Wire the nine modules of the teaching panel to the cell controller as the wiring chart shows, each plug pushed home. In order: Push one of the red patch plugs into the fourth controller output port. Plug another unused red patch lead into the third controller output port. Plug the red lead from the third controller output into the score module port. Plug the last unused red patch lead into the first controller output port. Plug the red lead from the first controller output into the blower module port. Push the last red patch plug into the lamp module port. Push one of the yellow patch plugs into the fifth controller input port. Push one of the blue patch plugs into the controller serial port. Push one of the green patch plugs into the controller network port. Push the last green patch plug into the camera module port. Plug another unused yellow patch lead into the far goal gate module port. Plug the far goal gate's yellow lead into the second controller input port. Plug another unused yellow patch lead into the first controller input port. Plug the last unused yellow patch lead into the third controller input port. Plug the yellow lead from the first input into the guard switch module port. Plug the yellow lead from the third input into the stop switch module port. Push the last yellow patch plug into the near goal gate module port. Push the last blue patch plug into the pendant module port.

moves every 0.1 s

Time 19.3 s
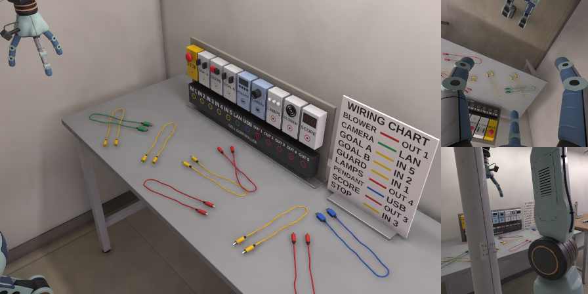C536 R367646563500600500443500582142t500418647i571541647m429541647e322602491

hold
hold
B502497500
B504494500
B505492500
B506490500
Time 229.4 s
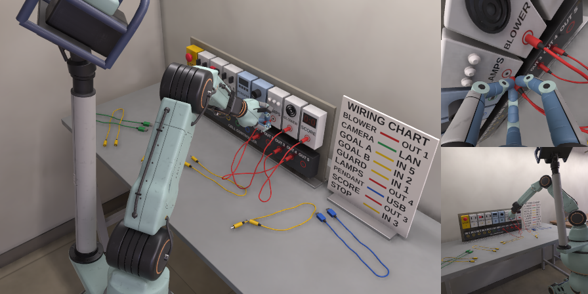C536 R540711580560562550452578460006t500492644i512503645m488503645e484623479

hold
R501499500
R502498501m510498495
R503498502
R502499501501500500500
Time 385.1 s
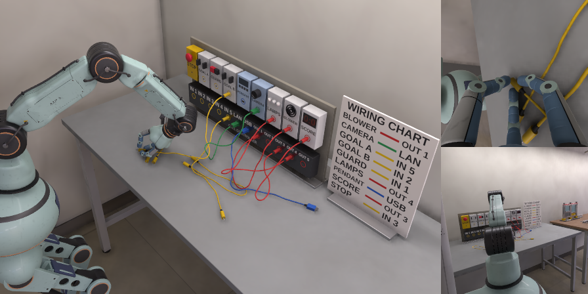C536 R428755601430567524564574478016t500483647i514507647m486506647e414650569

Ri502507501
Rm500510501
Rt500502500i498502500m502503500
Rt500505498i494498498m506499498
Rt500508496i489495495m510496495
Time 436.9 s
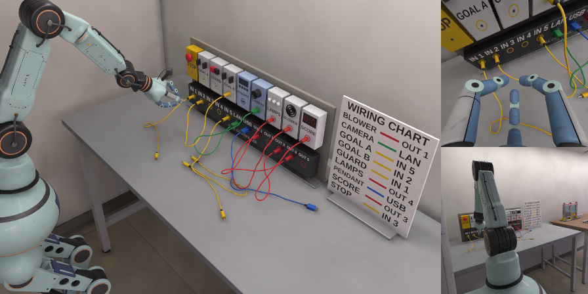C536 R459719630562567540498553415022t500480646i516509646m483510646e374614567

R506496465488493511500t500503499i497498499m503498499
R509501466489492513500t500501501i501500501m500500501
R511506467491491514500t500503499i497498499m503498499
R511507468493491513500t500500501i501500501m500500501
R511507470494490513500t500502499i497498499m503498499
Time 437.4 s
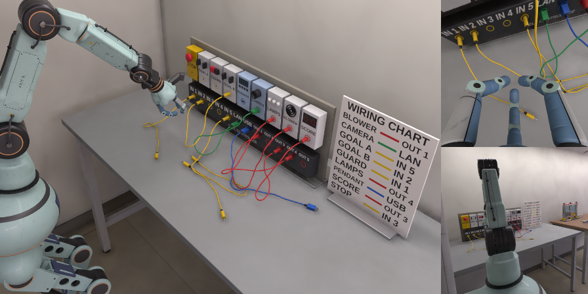C536 R463720612539586535502537407017t500483646i514508646m485508646e376613561

R510507472496490513500t500499500i501501500m499501500
R510507472498489513500t500503498i496498498m504498498
R510507471499489514500t500499501i501501501m498501501
R509508473501489513500t500502499i497498499m503498499
R508509477502488512500t500504498i494497497m506497497
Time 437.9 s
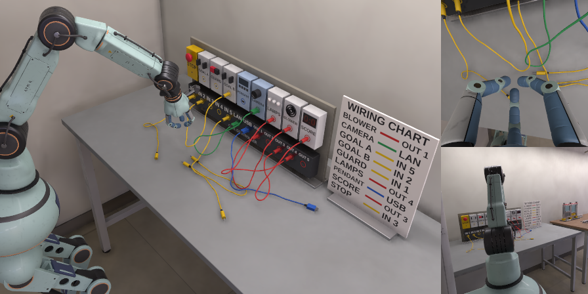C536 R467724596509593537513536407015t500484646i513507646m486508646e389620557

R508510479504488512500t500507497i491495496m509495496
R508511481505488511500
R507511483506488510500
R507512484507488510500t500494503i508505504m493504504
R507513485509488509500
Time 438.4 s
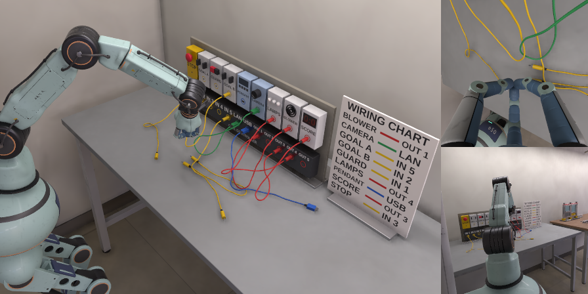C536 R470729587481588544525548416002t500489644i507504643m492504643e406633553

R507513485510488509500
R507512486510488507500
R507513486510488506500
R506513486511488506500
R507514485511488505500
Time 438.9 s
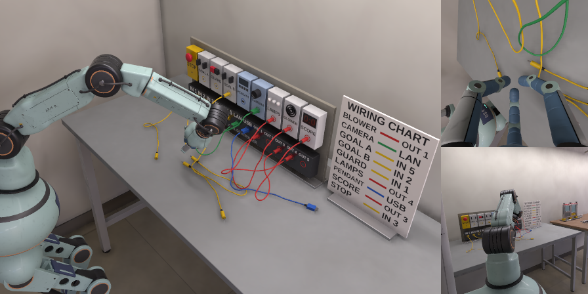C536 R473736579458574553535567434016t500483646i514508646m486508646e421652546

R507515487511488503500
R506516488512488503500
R504520490510490502500
R502524493507493501500
R501522497
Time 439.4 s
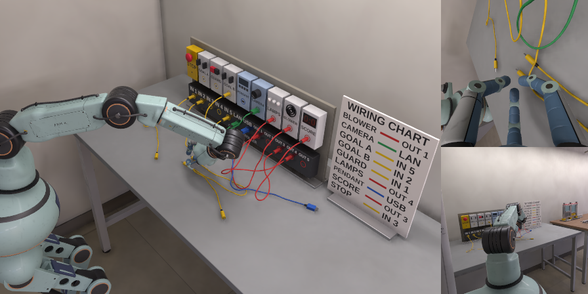C536 R476745573445562556543579455017t500483646i514508646m486508646e429675541

R501516500
R500509500
R500503500
hold
hold
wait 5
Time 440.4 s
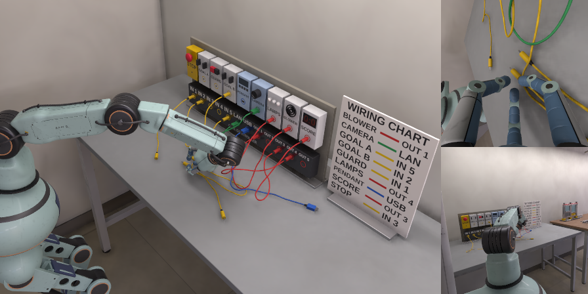C536 R476750573445562556543579456017t500483646i514508646m486508646e430679541

R492503510
R484507518
R486508515500500499500
R493509507
R498509503
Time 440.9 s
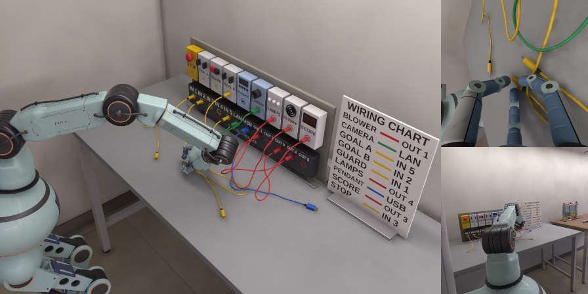C536 R471753578445562556544579456017t500483646i514508646m486508646e429673544

R500509501
R500508501
R500508501
R500507501m500504501
R499506502i501506502m499506502
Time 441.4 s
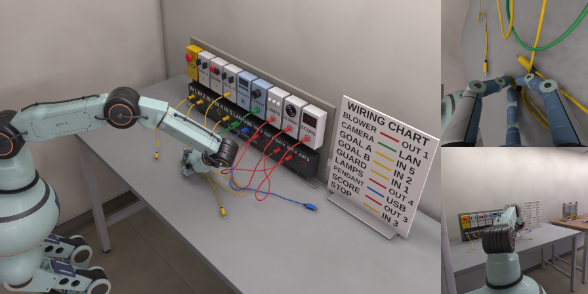C536 R471756578445562556544579456014t500483646i513503645m486502645e429675544

Ri502507503
Ri502508503
Ri503509503m498508503
Ri503510503m498509503
Ri503511504m498510503
Ri503512504m498511503
Ri504513504m498512504
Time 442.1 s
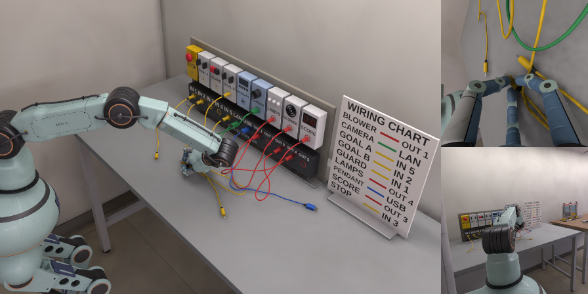C536 R471756578445562556544578456014t500483646i513503645m486503645e429675544

Ri504514504m498513504
R499506502500500501500i504515504m498513504
R499506502i504515504m498514504
R499502502i504516504m498515503
R499497502i504517504m498516503
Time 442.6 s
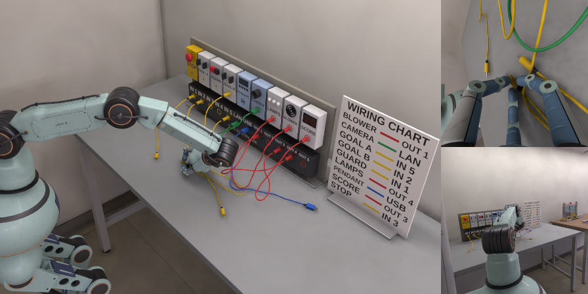C536 R471755579445562556543579456015t500483646i513506646m486506647e429675544

R498496502i505515504m498515503
R498497502i505512503
R498500503
R497503503i503508501m499507500
R498507502i504504501m500506500
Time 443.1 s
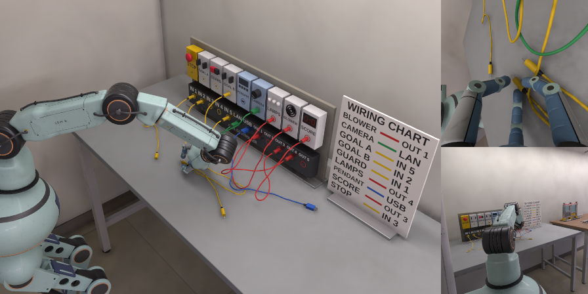C536 R470753579445562556543579456023t500483646i514515648m486516648e428672545

R498510502i504503501m500504500
R499511502i502504501m500504501
R498512502i503504501m499503501
Ri503504502m498503502
Rm497505502
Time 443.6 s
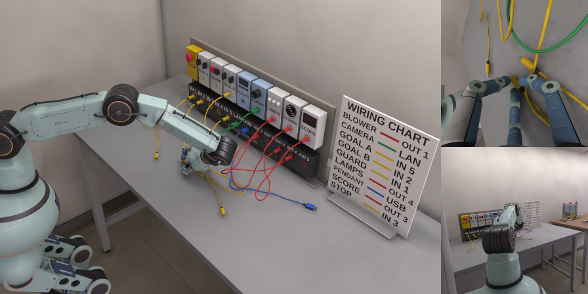C536 R470755579445562556544578456016t500483646i514508646m488508646e429673545

hold
Rm496507503
R498507503m496508503
hold
Ri504509504m496509504
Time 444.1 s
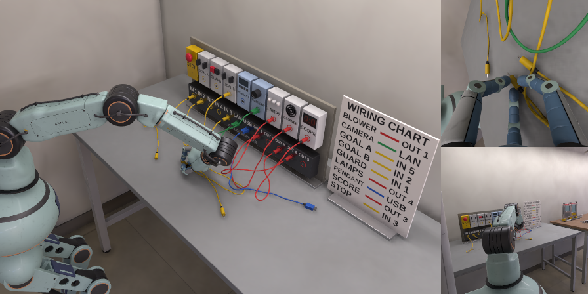C536 R470755579445562556544579456015t500483646i514506646m487506646e429673545

Ri504510504
Rm495510504
hold
Ri504511503
Rm495511503
R497506503
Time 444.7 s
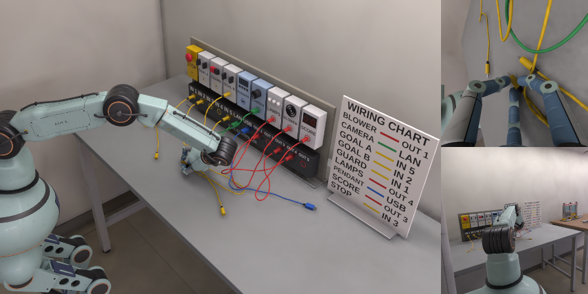C536 R470755579445562556544579456015t500483646i514507646m487507646e429673545

R498501502i505512503m494512503
R499496501
R498492501i505510503
R496492501i504506502m496506502
R496496503i502502501m499499500
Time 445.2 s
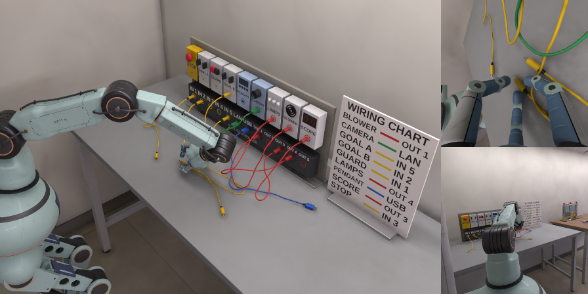C536 R469751580445562556543579456028t500483646i517517649m482518649e428670545

R496502504i499495499m503493498
R498507502i497492498m504491498
R499509501i496491497m504493498
R500509500i497493498
R500508500i498496498
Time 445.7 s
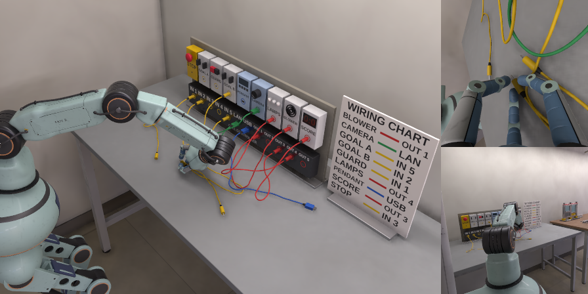C536 R468755581445561556543579456016t500483646i514505646m485506646e428671546

R500506500
Ri499502500
Ri499504501m500505501
Ri499505501m500506501
Ri499506501m500507501
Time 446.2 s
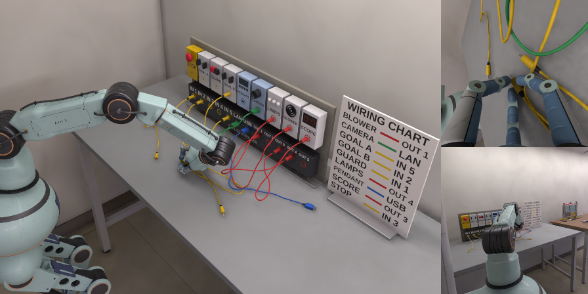C536 R468755581445562556543579456014t500484646i514504645m486504646e428672546

Ri499507501
Ri500508502m500508502
Ri500508502m500509502
Ri499504501m501505501
R499504501t500504498i495500498m506501498
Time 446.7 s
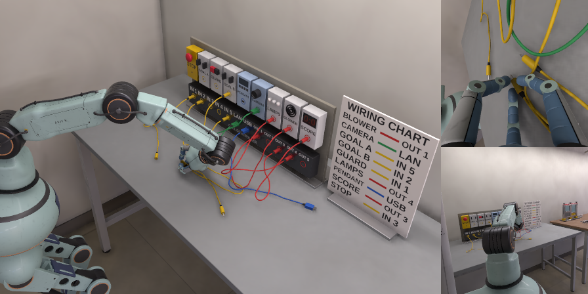C536 R468755581445562556543579456015t500484646i514505646m486505646e428672546

R499505500t500507497i491498496m510498496
Rt500507497i490498496m510498496
hold
R500502501t500503499
hold
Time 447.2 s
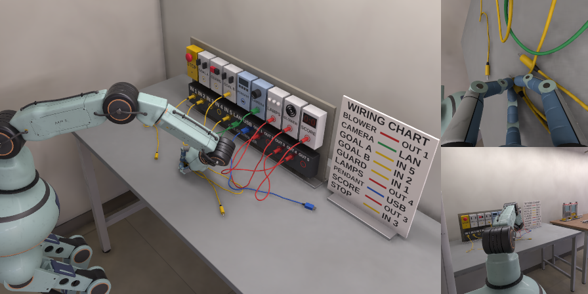C536 R468756581445562556543579456007t500489644i512501644m488502644e428672546

hold
R499494500t500503499i491500497m509500497
R499486501
R499477503498502500500
R498472505496504499500m509498496
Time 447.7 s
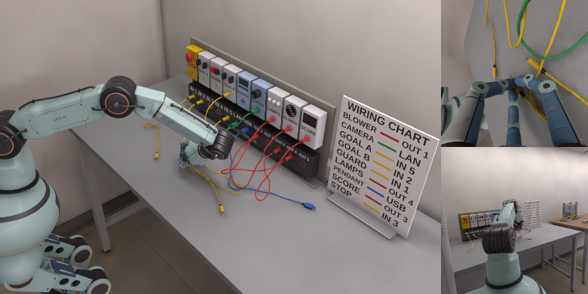C536 R468749582446563556542578454006t500491643i512503645m488504645e427667546

R496474508493507498500
R494478512490510497500
R494481514489512496500
R493483515490512496500
R493483515491512495500
